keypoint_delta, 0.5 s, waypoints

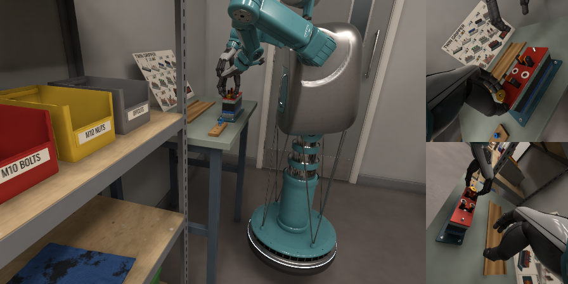R 71 194 1384, 0 100 -1, -67 -1 -74, 52, tips 15 13 125, 24 80 125, 7 80 125. L 78 245 1167, 0 100 1, 80 1 -60, 37, tips 16 -21 125, 24 -72 125, 6 -72 125. Base. Camera 1210, 1 37 93, 100 -3 0

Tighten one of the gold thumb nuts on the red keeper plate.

R500500500503500503497500497t500500500i500500500m500501500 L500500501504500514498501484t500499500i500500500m500500500 B500500500
